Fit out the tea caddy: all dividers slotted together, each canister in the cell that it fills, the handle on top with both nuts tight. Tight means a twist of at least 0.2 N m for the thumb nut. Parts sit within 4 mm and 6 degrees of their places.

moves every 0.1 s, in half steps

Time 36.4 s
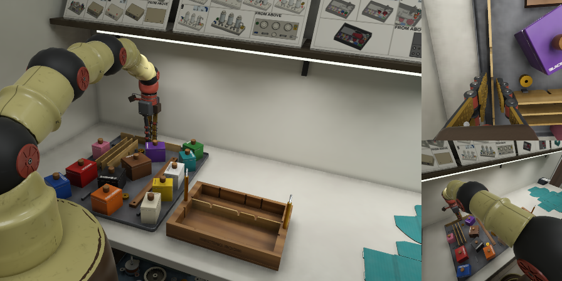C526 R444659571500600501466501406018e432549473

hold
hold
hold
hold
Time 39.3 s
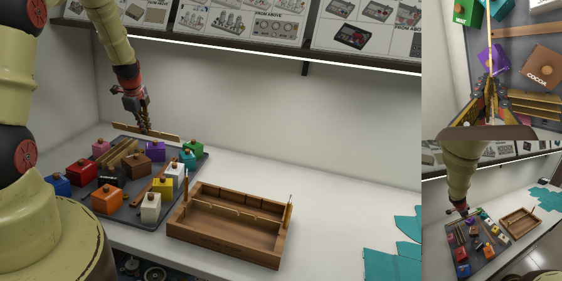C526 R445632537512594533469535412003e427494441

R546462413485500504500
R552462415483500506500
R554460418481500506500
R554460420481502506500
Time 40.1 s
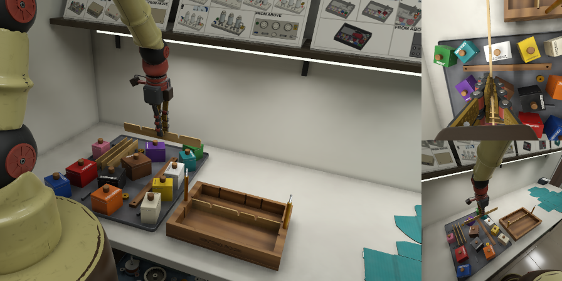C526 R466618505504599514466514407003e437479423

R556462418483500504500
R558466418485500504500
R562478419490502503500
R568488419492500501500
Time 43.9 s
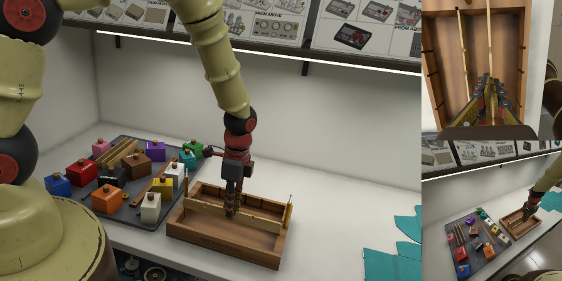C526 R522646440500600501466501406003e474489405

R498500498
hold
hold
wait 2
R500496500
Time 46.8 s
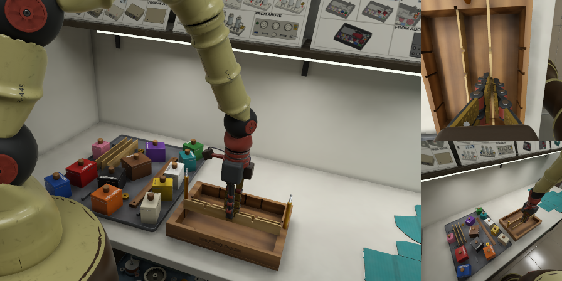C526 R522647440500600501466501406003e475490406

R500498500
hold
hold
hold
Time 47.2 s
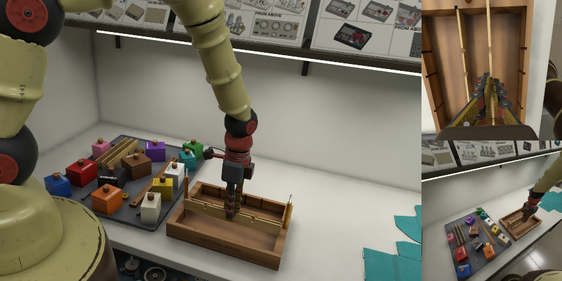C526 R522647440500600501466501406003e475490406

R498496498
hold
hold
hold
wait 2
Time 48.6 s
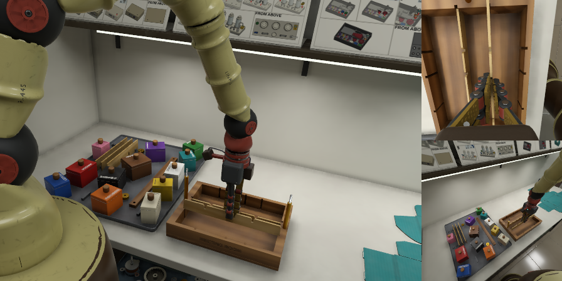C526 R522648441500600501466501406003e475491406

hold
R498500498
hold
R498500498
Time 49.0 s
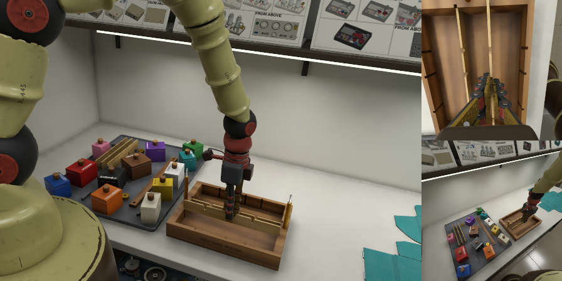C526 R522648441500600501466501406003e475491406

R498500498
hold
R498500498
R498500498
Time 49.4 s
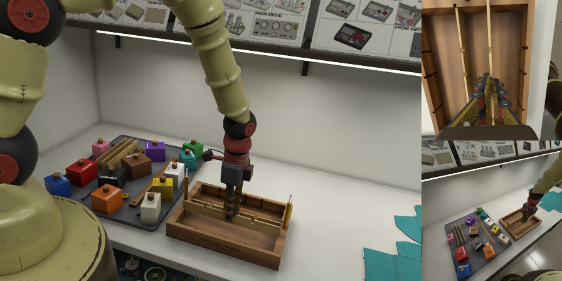C526 R522649441500600501466501406003e475491406

R498502498
hold
hold
R500496498500500500500
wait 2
R498500498
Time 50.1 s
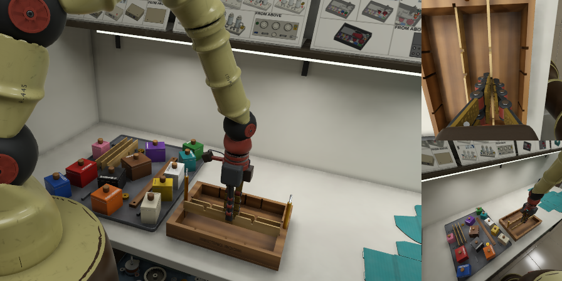C526 R522649440500600501466501406003e476492406

R498502498
R498504498
R498506500
R500506500
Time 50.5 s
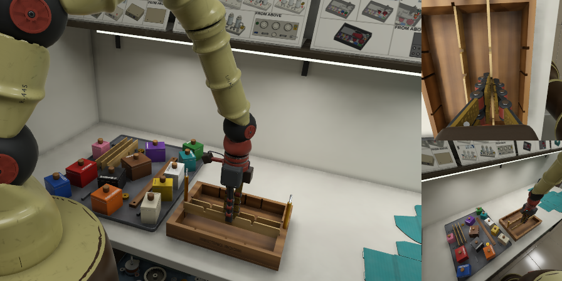C526 R522650441500600501466501406003e476492407

R500508498
R498506498
R498506498
R498506498
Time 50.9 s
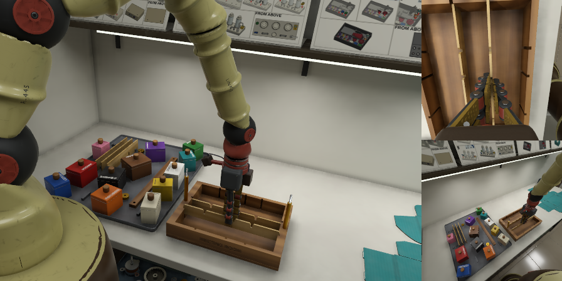C526 R522652441500600501466501406003e477494408

R498508498
R498508498
R500508498
R500506498
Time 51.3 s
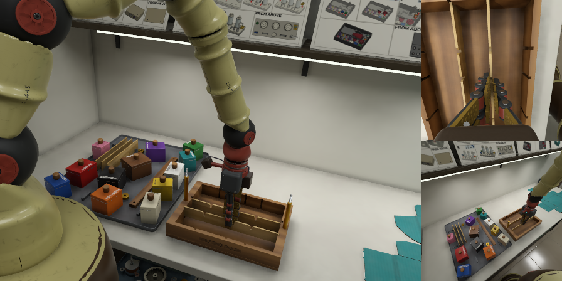C526 R522655441500600501466501406003e478495408

R498506498
R498504498
R498502498
R500500498
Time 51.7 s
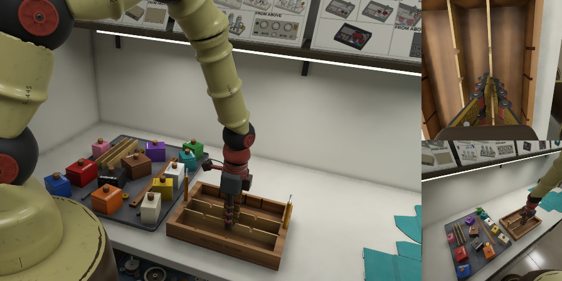C526 R522656440500600501465501406003e479496409

R500500498
R500502498
hold
hold
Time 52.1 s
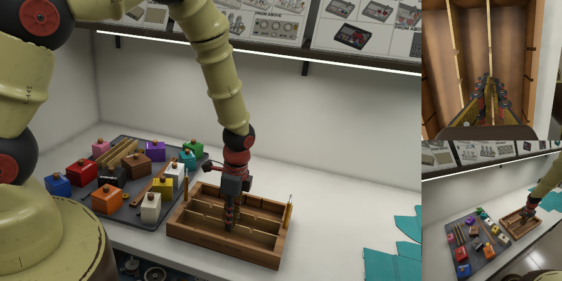C526 R522657440500600500466501406003e479497409

hold
R498498498500500500514
R498498498500500500509
hold
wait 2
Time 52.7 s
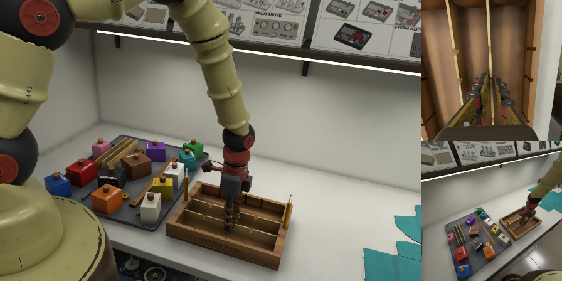C526 R522657440500600500466500406015e479497409

hold
hold
hold
R498470500
R498444500
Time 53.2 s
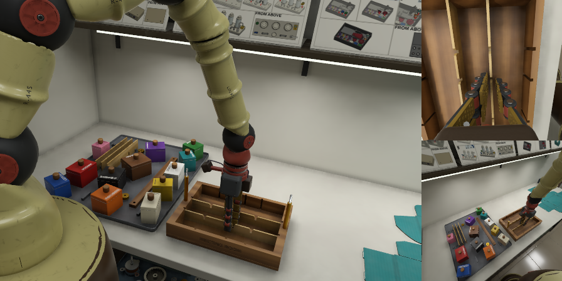C526 R522656440500600500466500406015e479496409

R500414504
R495408509500496502500
R491424541500486500500
R480454572500478502500
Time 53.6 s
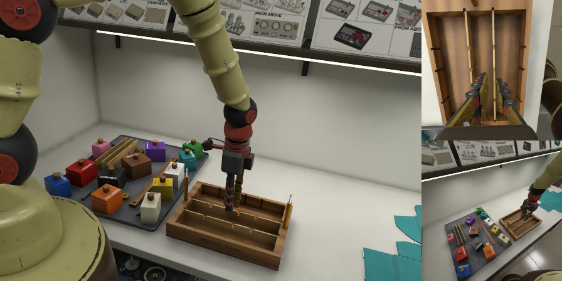C526 R522639444501600501469501405015e471486405

R471480593498472502500
R468488601498468502500
R466490601500468500500
R463490596502468500500
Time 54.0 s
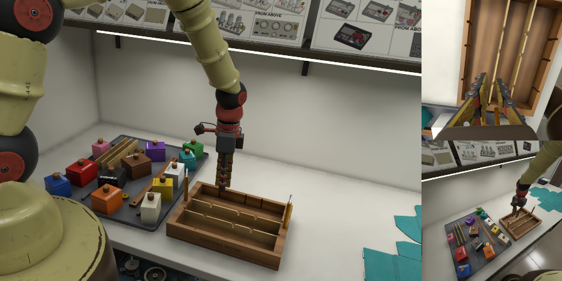C526 R516637463500600499489499401015e467488415

R452490585502466500500
R437494573502462502500
R424494564502462500500
R417494557502462500500
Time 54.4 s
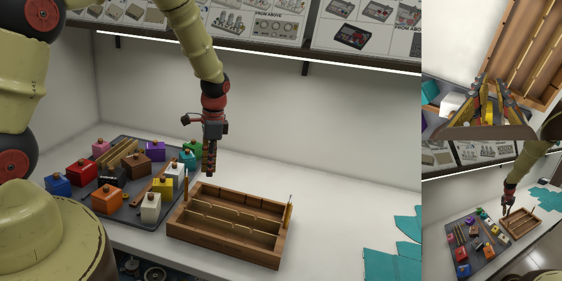C526 R504636480500600499514499401015e461489422

R412496550502462500500
R412500550502462502500
R412500548502462502500
R414498550502460502500
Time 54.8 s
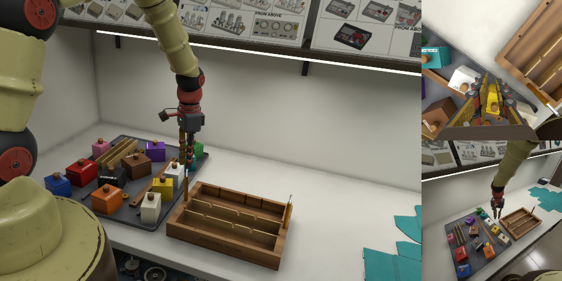C526 R487636490500600500540500408015e452489428

R414496550502460500500
R413498552502462500500
R413498552500462502500
R416496551500462502500
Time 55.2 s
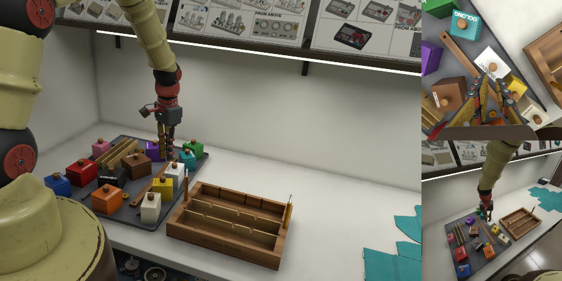C526 R469636501500600500563499422015e443490434

R418496549502462502500
R418496549502462502500
R416496549502462502500
R413498552502462500500
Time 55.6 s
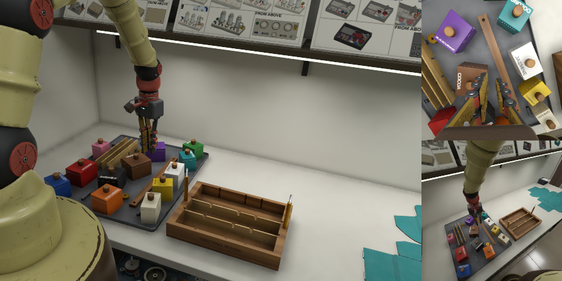C526 R452636512500600500581500442015e435493439

R417504557502466500500
R422512561500472502500
R429516570502478502500
R433520573502482502500
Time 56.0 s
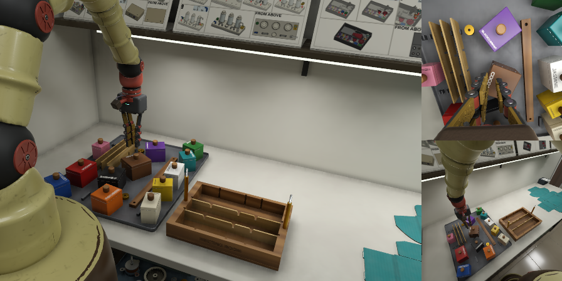C526 R436639525500600499591500460015e427499447

R437524573502486500500
R446528568502488500500
R465534542502492500500
R484534514
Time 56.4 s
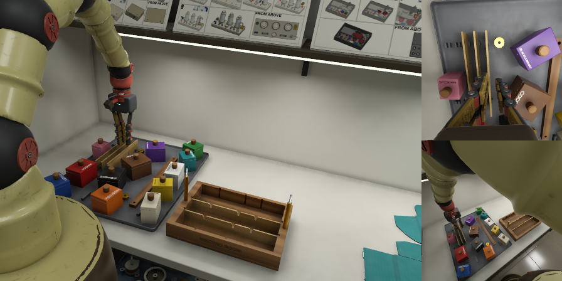C526 R426645539500600499595499468015e421510456

R498522496
hold
hold
hold
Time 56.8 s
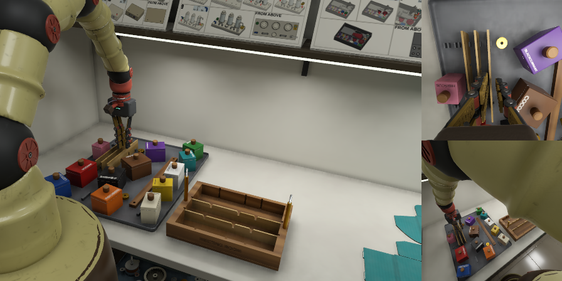C526 R425648538500600500595500468015e421511457

hold
R496500500
R494506499
R494512499
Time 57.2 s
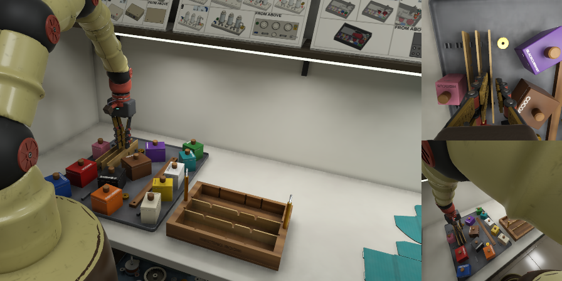C526 R425649539500600500595500468015e421512457

R496518498
R498520498
R498520496
R500514496
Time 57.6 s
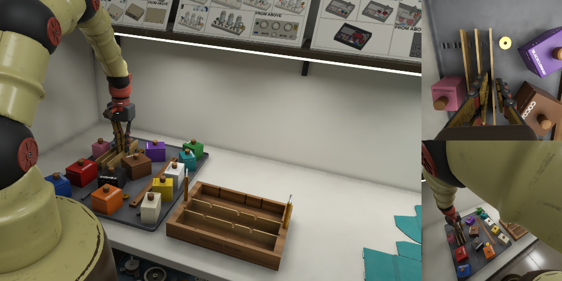C526 R424654539500600500595500468015e421515459

R498508496
R500502496
hold
hold
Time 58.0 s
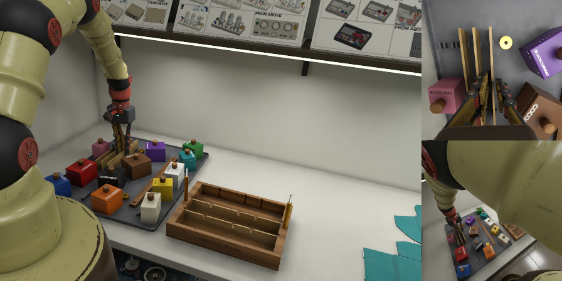C526 R424656539500600500595500468015e421516459

hold
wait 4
R500494496500500500485
hold
hold
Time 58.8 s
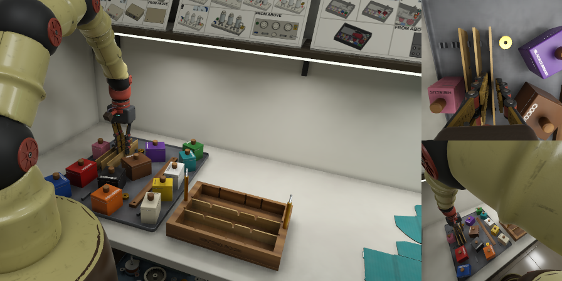C526 R424655539500600500595500468015e421516459

hold
hold
hold
hold
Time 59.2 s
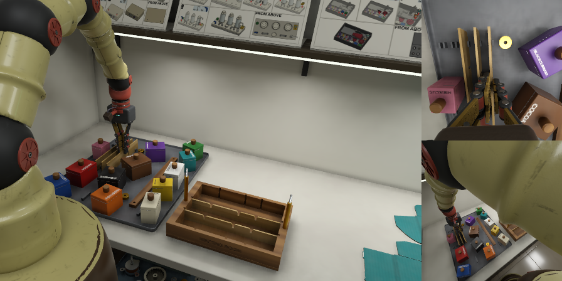C526 R424655539500600500595500468003e421516459

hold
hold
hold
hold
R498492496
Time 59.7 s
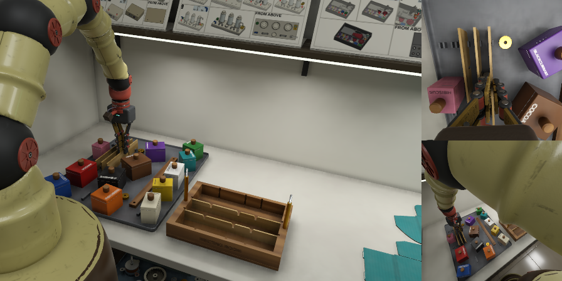C526 R424655539500600500595500468003e421516459

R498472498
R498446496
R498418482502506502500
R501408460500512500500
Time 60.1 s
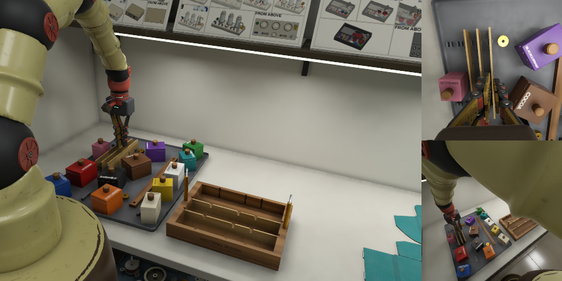C526 R424645537499600501594501466005e421509456

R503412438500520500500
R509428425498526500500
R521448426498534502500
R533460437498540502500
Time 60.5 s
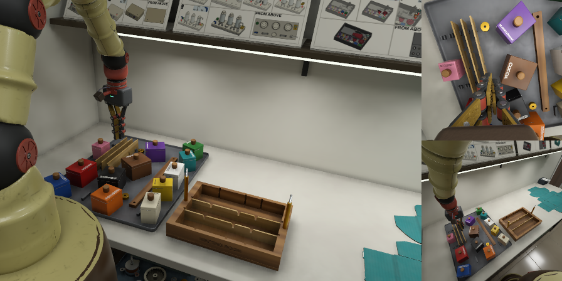C526 R426631523499600501586501448000e421494444

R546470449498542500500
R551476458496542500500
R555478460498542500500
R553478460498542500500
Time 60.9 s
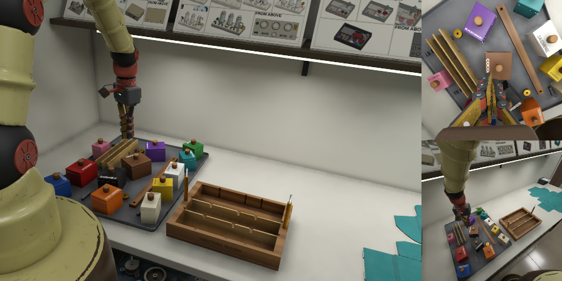C526 R437627515499600501567501426000e426488437

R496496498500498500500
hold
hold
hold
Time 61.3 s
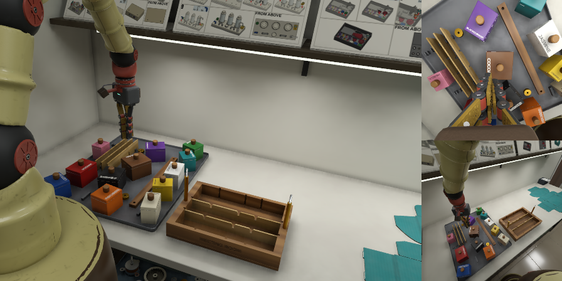C526 R434628517500600500570501429000e426489437

hold
R498502504502492500514
R488512519502482500509
R478524534500474500500
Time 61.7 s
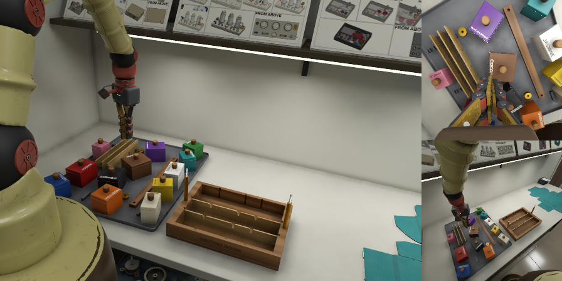C526 R433629519499600501575501434000e425490439

R473532541500468500512
R473534543500464500500
R473532541500464500512
R477530544502466500500
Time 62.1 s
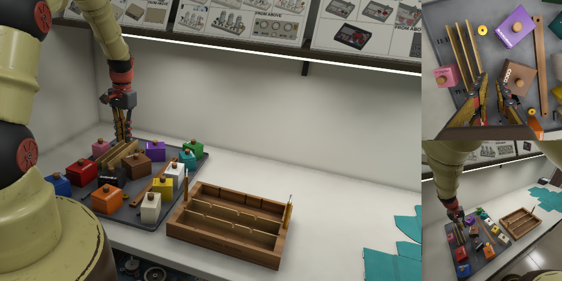C526 R428637529499600499589500454016e423498447

R479532546502470500500
R483540546502478500500
R489548541502486500500
R495544526502492500500
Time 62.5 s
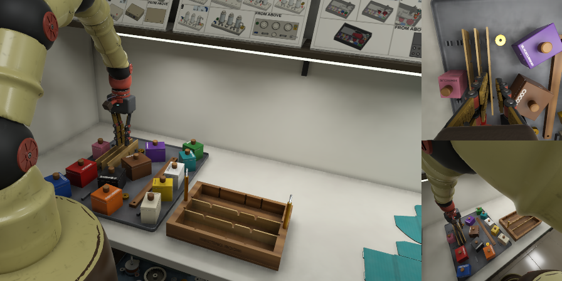C526 R425646538499600499595501467015e422508455

R499530508
R500512498
hold
hold
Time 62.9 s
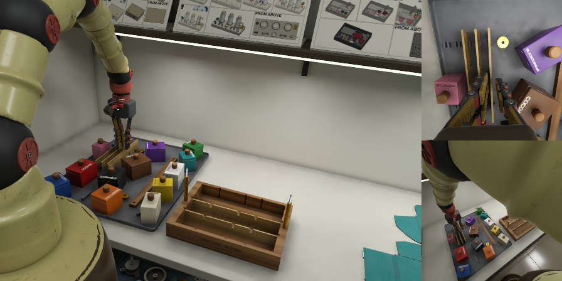C526 R425649538499600500595501468015e422512457

hold
hold
hold
R498502496
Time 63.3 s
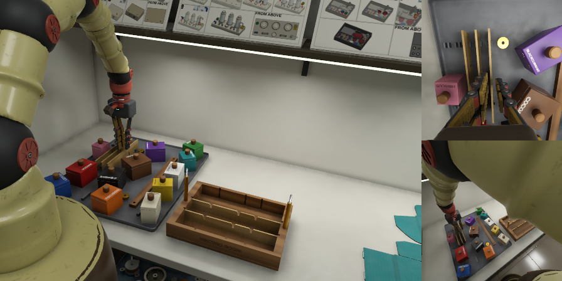C526 R425649539499600500595501468015e422512457

R498506496
R498514496
R500518498
R500522498
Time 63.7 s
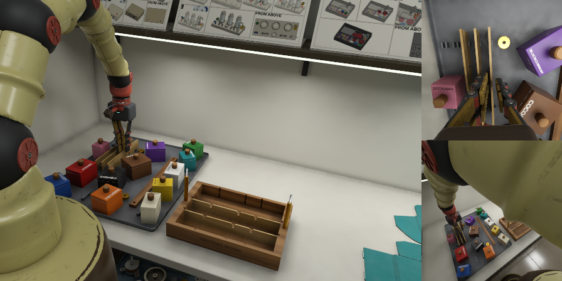C526 R425653539499600500595501468015e422514458

R500520498
R500514498
R500508496
hold
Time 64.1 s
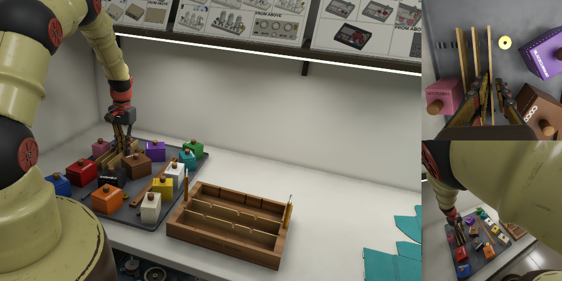C526 R425657539499600500595501468015e422516459

hold
hold
R498496498500500500485
hold
hold
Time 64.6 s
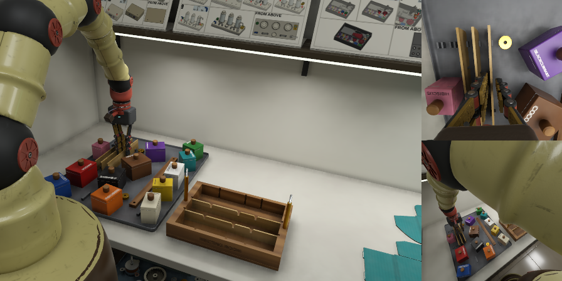C526 R425657539499600500595501468015e422517459

hold
hold
hold
hold
